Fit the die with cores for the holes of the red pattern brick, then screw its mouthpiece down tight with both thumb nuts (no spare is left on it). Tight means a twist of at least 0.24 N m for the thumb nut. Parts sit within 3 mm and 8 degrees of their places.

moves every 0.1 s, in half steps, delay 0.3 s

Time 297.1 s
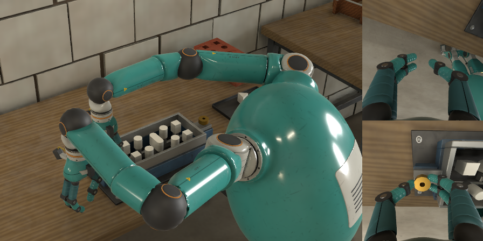C535 R450777596500600500587500549024t500477645i512518646m488520647e509723641 L446756527501600500562500579024t500521646i512480646m488480647e496710474

R500498500500604500500
R500498500500606500500
R500498500500606500500
R500498500500604500500
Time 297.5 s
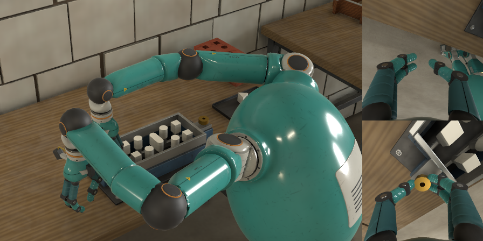C535 R450777596500600500596500474024t500477645i512518646m488520647e509723641 L446756527501600500562500579024t500521646i512480646m488480647e496710474

R500498500500606500500
R502498501500606500500
R502498501500606500500
R502498501500604500500
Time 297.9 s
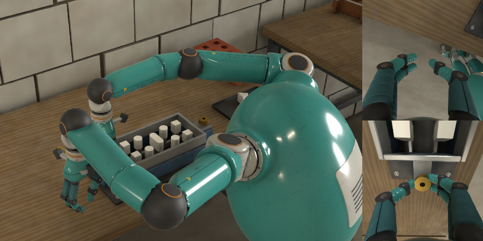C535 R450777596500600500558500419024t500477645i512518646m488520647e509722641 L446756527501600500562500579024t500521646i512480646m488480647e496710474

R502498501500604500500
R502498501500590500500
R502498501500562500500
R502498501500536500500
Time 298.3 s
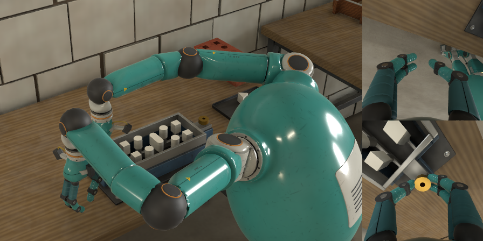C535 R450777596500600500484500401024t500477645i512518646m488520647e509721641 L446756527501600500562500579024t500521646i512480646m488480647e496710474

hold
hold
hold
Rt500504499i500498500m500496499
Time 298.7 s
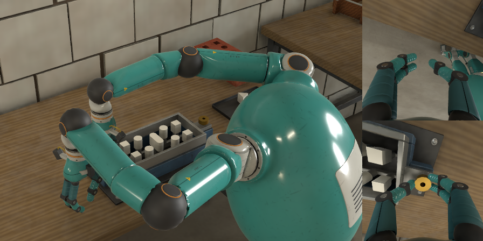C535 R450777596500600500439500421024t500478645i512519646m488520647e510721641 L446756527501600500562500579024t500521646i512480646m488480647e496710474

R500500500t500501500i500499500m500499500
Rt500498500i500501500m500501500
Rt500497500i500503500m500503500
Rt500496500i500504500m500504500
Ri500504500m500504500
Rt500499500i500504500m500505500
